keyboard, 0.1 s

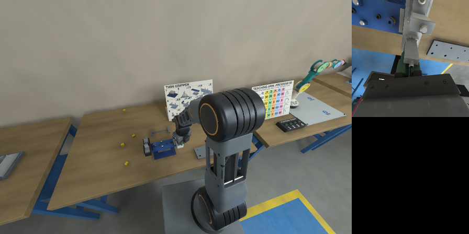R 34 613 386, -1 100 1, 79 0 61, 8. Base. Head -10 46. Camera 763, 0 72 69, 100 0 0

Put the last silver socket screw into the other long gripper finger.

> z14
